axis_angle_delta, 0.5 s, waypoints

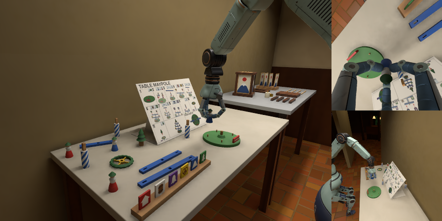R 420 -284 139, 0 0 -100, 99 14 0, 14, tips 0 -16 132, 13 7 132, -12 7 132. Base. Camera 169 530 393, 48 -84 -26, -86 -51 2

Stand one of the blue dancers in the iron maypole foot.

position: 2.4 -7.8 -6.3; rotation: -0.06 -0.13 -0.99 0.5; gripper: 0.0; thumb: 0.0 0.4 -0.2; index: -0.7 -0.5 -0.5; middle: 0.8 -0.4 -0.5
